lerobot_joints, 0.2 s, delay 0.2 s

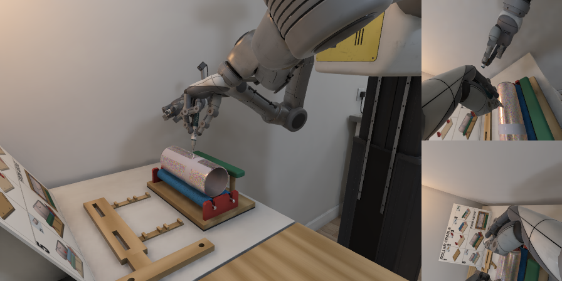R joints -8 16 -14 132 24 -51 108, 545 -163 210, 47 88 -5, 73 -42 -53, 4, tips 17 40 134, 26 60 135, 7 60 136, -11 46 60. L joints 70 33 -98 129 13 -77 74, 495 -48 181, 28 12 -95, -67 73 -11, 2, tips 17 -41 133, 26 -58 135, 6 -59 136, -11 -47 60. Torso joints 819. Base. Camera 633 617 351, -25 -93 -28, -97 26 1
{"right_j1.pos": -7.7, "right_j2.pos": 16.4, "right_j3.pos": -13.9, "right_j4.pos": 131.8, "right_j5.pos": 23.9, "right_j6.pos": -50.8, "right_j7.pos": 107.8, "right_grip.pos": 4, "right_thumb_x.pos": 16.8, "right_thumb_y.pos": 39.8, "right_thumb_z.pos": 134.1, "right_index_x.pos": 25.8, "right_index_y.pos": 59.9, "right_index_z.pos": 135.1, "right_middle_x.pos": 6.8, "right_middle_y.pos": 59.5, "right_middle_z.pos": 135.6, "right_ring_x.pos": -10.8, "right_ring_y.pos": 46.3, "right_ring_z.pos": 60.3, "left_j1.pos": 70.1, "left_j2.pos": 33.4, "left_j3.pos": -97.7, "left_j4.pos": 128.9, "left_j5.pos": 12.7, "left_j6.pos": -77.3, "left_j7.pos": 73.6, "left_grip.pos": 1, "left_thumb_x.pos": 17.0, "left_thumb_y.pos": -40.6, "left_thumb_z.pos": 133.3, "left_index_x.pos": 26.3, "left_index_y.pos": -57.7, "left_index_z.pos": 135.4, "left_middle_x.pos": 6.3, "left_middle_y.pos": -58.8, "left_middle_z.pos": 135.5, "left_ring_x.pos": -10.7, "left_ring_y.pos": -47.0, "left_ring_z.pos": 60.3, "t1.pos": 819.0, "forward.pos": 0.0, "left.pos": 0.0, "turn_left.pos": 0.0}

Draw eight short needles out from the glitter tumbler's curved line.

{"right_j1.pos": -7.7, "right_j2.pos": 16.4, "right_j3.pos": -13.9, "right_j4.pos": 131.8, "right_j5.pos": 23.9, "right_j6.pos": -50.8, "right_j7.pos": 107.8, "right_grip.pos": 0, "right_thumb_x.pos": 12.8, "right_thumb_y.pos": 48.4, "right_thumb_z.pos": 131.7, "right_index_x.pos": 25.2, "right_index_y.pos": 58.1, "right_index_z.pos": 134.7, "right_middle_x.pos": 6.6, "right_middle_y.pos": 52.5, "right_middle_z.pos": 132.2, "right_ring_x.pos": -10.8, "right_ring_y.pos": 46.3, "right_ring_z.pos": 60.2, "left_j1.pos": 70.0, "left_j2.pos": 33.3, "left_j3.pos": -97.7, "left_j4.pos": 128.6, "left_j5.pos": 12.5, "left_j6.pos": -77.1, "left_j7.pos": 73.6, "left_grip.pos": 0, "left_thumb_x.pos": 17.9, "left_thumb_y.pos": -48.9, "left_thumb_z.pos": 130.3, "left_index_x.pos": 24.5, "left_index_y.pos": -53.3, "left_index_z.pos": 133.1, "left_middle_x.pos": 6.2, "left_middle_y.pos": -53.0, "left_middle_z.pos": 132.8, "left_ring_x.pos": -10.7, "left_ring_y.pos": -47.0, "left_ring_z.pos": 60.3, "t1.pos": 819.1, "forward.pos": 0.1, "left.pos": -0.1, "turn_left.pos": 0.0}
